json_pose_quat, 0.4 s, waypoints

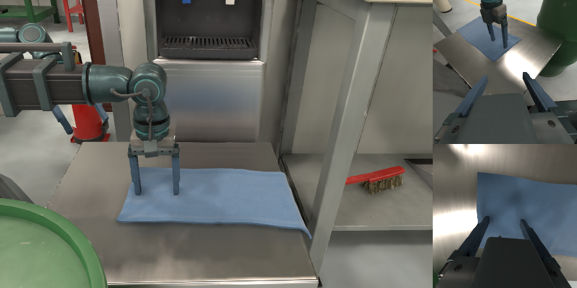R 402 -500 445, 0 0 -100, 71 -71 0, 70. L 381 -274 529, 0 -76 -65, -100 0 0, 80. Camera 56 -971 909, 64 57 -52, 68 -74 3
{"right": {"position": [0.402, -0.500, 0.445], "rotation": [0.001, 0.924, 0.382, 0.000], "gripper": 0.070}, "left": {"position": [0.381, -0.274, 0.529], "rotation": [0.297, 0.641, -0.641, 0.299], "gripper": 0.080}}

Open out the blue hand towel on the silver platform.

{"right": {"position": [0.384, -0.471, 0.445], "rotation": [0.001, 0.913, 0.407, 0.000]}}
